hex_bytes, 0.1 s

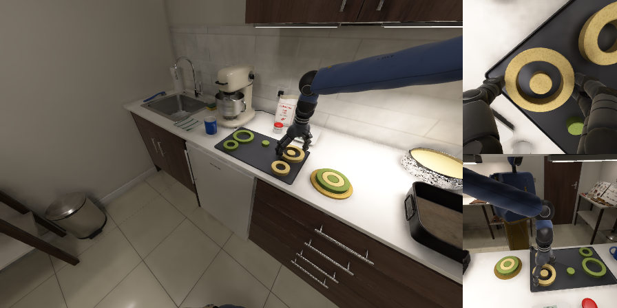R 324 524 645, 0 100 0, -98 0 -22, 125, tips 0 -75 177, 15 72 178, -15 73 179. Camera 555, 0 64 77, 100 0 0

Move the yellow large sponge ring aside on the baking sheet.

80280376A8008008004648008008008007F0801800800800
